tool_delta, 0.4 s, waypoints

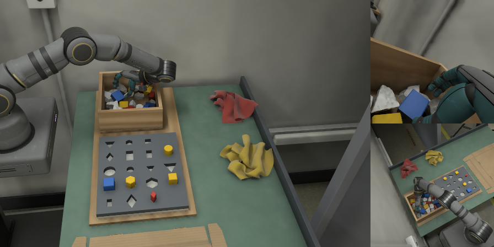R -196 826 1076, -44 90 0, -72 -36 59, 46, tips 12 10 104, 18 68 105, 3 68 105. Base. Camera 897, 3 67 74, 100 -5 0

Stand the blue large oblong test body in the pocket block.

R499499522500501500501t500500500i500500500m500500500
